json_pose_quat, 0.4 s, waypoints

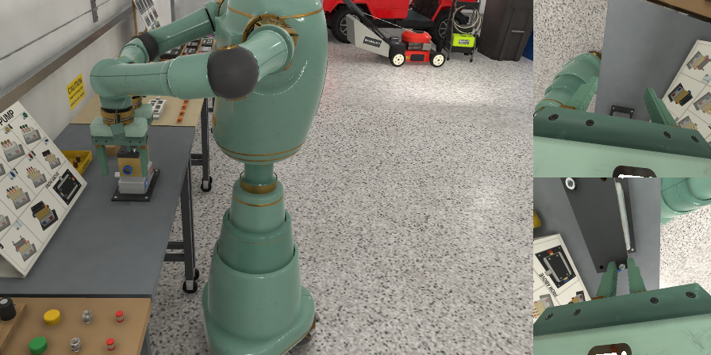R 383 73 1008, 0 0 -100, -99 17 0, 18. L 398 328 1070, 0 0 -100, 98 -21 0, 77. Base. Camera 331 1276 1567, -24 -84 -49, -97 25 4
{"right": {"position": [0.383, 0.073, 1.008], "rotation": [0.001, -0.645, 0.764, 0.000], "gripper": 0.018}, "left": {"position": [0.398, 0.328, 1.070], "rotation": [0.001, 0.777, 0.630, 0.001], "gripper": 0.077}, "base": [0.000, 0.000, 0.000]}

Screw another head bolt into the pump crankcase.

{"right": {"position": [0.383, 0.074, 1.008], "rotation": [0.001, -0.840, 0.543, 0.000]}}
